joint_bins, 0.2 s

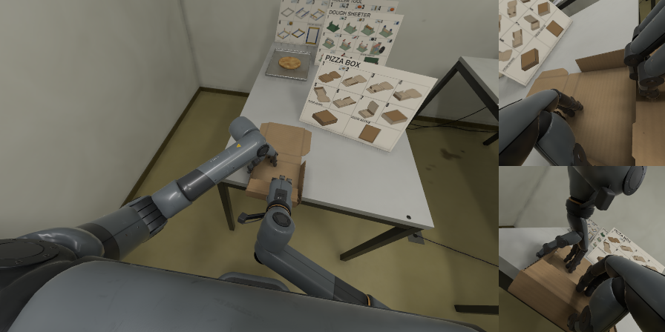R joints 0 25 -63 114 -45 -75 80, 429 -32 776, 37 -4 -93, 92 -11 37, 36, tips 17 20 124, 26 70 124, 6 75 124, -15 74 121. L joints 28 19 -39 91 35 -74 -6, 555 28 750, -11 15 -98, -61 77 19, 96, tips 18 9 122, 29 -106 123, 6 -108 125, -18 -107 121. Torso joints 618. Base. Camera 117 11 1363, 57 9 -81, 15 -99 0

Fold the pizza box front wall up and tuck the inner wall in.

128 128 128 127 129 128 127 103 128 128 128 128 129 128 128 128 128 128 128 128 128 128 128 128 128 128 128 255 128 128 128 128 128 128 128 128 128 128 128 128 128 128 128 128
